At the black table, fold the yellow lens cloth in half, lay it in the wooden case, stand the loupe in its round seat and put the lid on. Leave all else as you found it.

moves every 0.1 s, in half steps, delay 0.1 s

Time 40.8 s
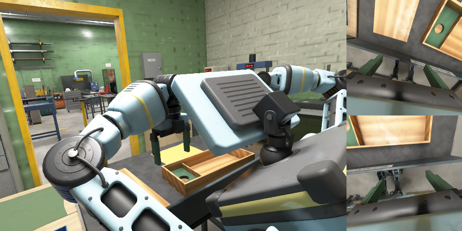C512 R580563430500600501575500566110e656520426 L495561386500600499575500566110e454536329

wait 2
B500498500
B499495500
B499493500
B499490500
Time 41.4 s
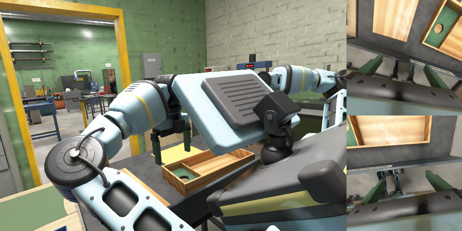C512 R581563430500600501575500566110e657520426 L496561387500600499575500566110e455536329

B498488499
B498486499
B498484500
B497482500
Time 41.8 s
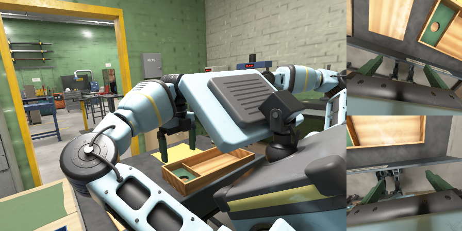C512 R586563433500600501575500566110e661520429 L501561390500600499575500566110e459537332

B497480499
B497478499
B497476500
B496474500
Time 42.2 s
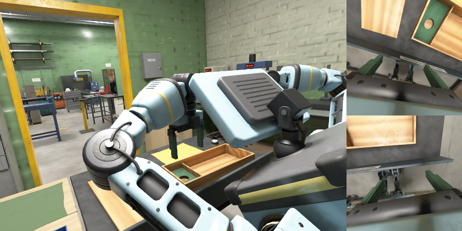C512 R593563438500600501575500566110e668520434 L509561395500600499575500566110e467536337

B496473499
B496471499
B495469499
B495468499
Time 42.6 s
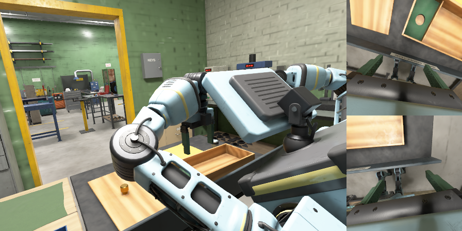C512 R604563445500600501575500566110e679520440 L519561402500600499575500566110e477536344

B495466499
B495465499
B495464499
B495463499
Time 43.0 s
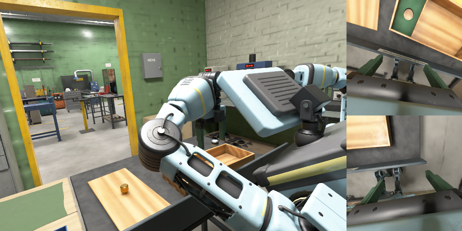C512 R617563453500600501575500566110e691520448 L532561411500600499575500566110e489536352

B495462499
B494461499
B494461499
B494460499
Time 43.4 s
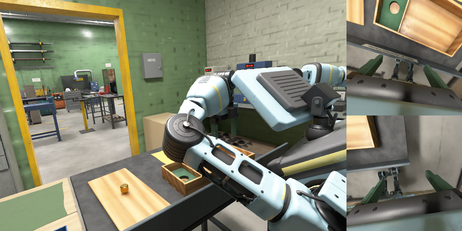C512 R629563461500600501576500566110e706520456 L544561419500600499575500566110e503536362

B494460499
B494460499
B494460499
B494459499
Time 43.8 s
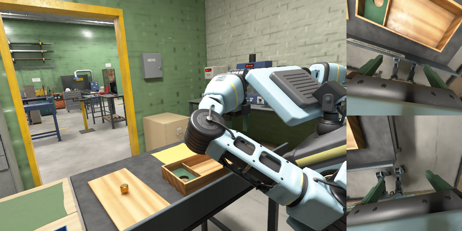C512 R647563472500600501576500565110e721520466 L561561430500600499576500565110e518536371

B494459499
B495460499
B495461499
B494462499
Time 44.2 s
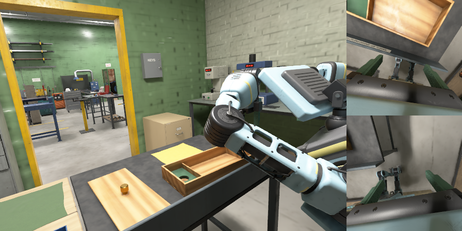C512 R662563481500600501576500565110e736520475 L577561440500600499576500565110e533536381

B494462499
B495462498
B495463498
B495465499
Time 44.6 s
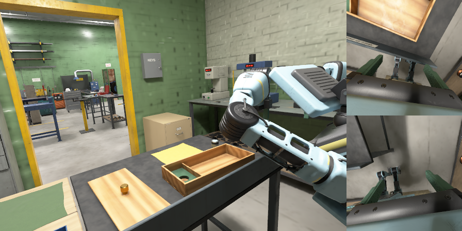C512 R677563490500600501576500565110e751520484 L591561449500600499576500565110e547536391

B495466500
B495467499
B495468499
B496470499
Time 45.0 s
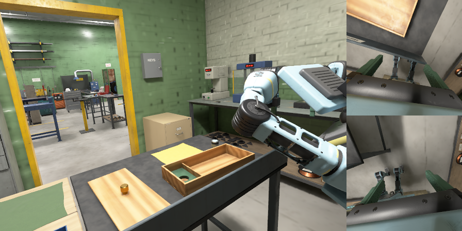C512 R690563498500600501576500565110e764520491 L604561457500600499576500565110e560536399

B496471499
B496473499
B496475500
B497477500
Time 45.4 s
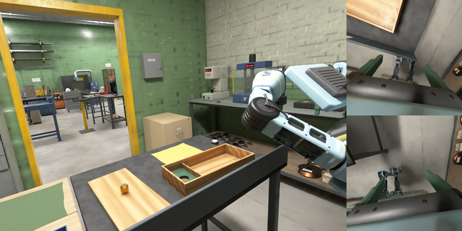C512 R700563505500600501577500564110e775520498 L615561464500600499576500564110e571536406

B497479499
B497481499
B497483500
B498485500
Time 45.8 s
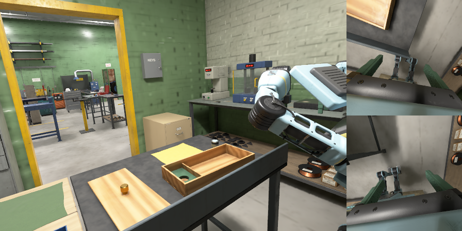C512 R708563509500600501577500564110e783520503 L622561468500600499577500564110e579536411

B499488499
B499490499
B499492500
B499494500
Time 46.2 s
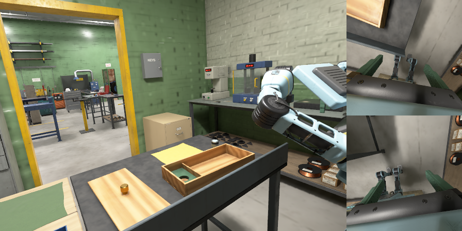C512 R713563512500600500577500564110e788520506 L627561471500600499577500564110e584536415

B499496500
hold
B500499501
B501498502
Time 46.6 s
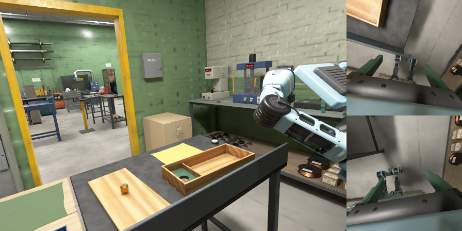C512 R714563513500600501577500564110e790520507 L628561472500600499577500564110e586536415

B503496503
B504494504
B504493506
B505491507
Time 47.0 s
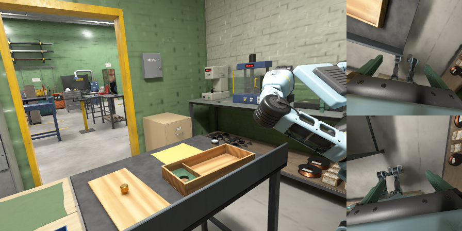C512 R713563515500600501576500565110e790520509 L628561473500600499576500565110e586536416

B506490508
B507488509
B508487510
B509486511
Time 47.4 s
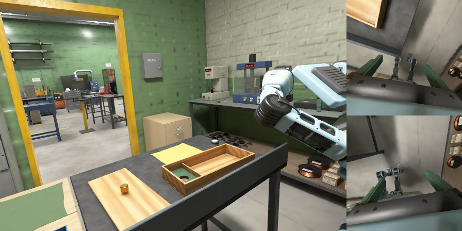C512 R712563520500600501574500567110e789520515 L628561476500600499574500567110e588536418

B510484513
B510482514
B511481515
B512480516
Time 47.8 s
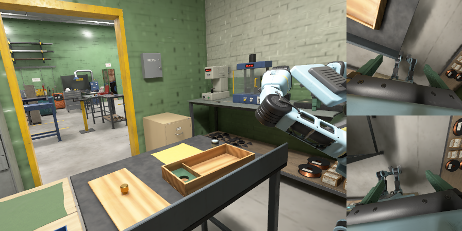C512 R711563528500600501572500570110e787520526 L628561480500600499572500570110e590536420

B513479517
B514477518
B515476519
B516475520
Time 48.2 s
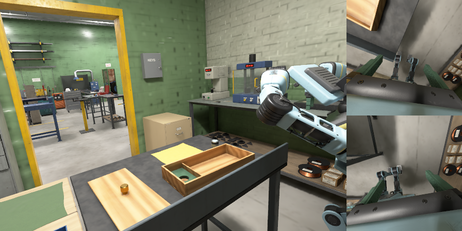C512 R708563538500600501568500573110e784520540 L628561486500600500568500574110e593536424

B516474521
B517472523
B517471523
B518470524
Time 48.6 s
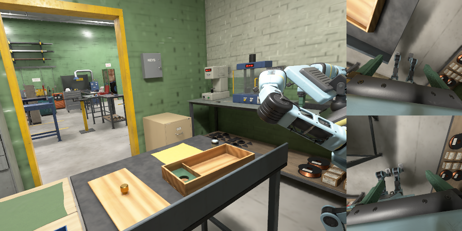C512 R703563550500600501563500578110e780520557 L627561493500600500563500578110e596537429

B519470524
B520469525
B521467526
B521466527
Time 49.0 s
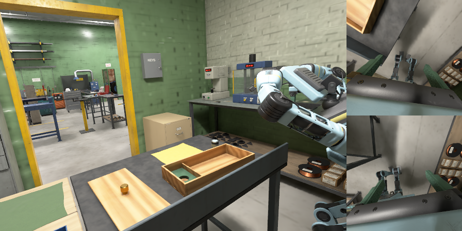C512 R697563564500600501557500582110e773520576 L625561502500600500557500582110e599536435

B521465528
B522464529
B523464529
B523464529
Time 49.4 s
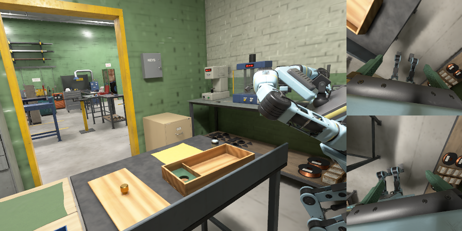C512 R689563579499600500550500587110e764520597 L623561511500600500549500587110e602536443

B523463530
B523462531
B524462530
B525461531
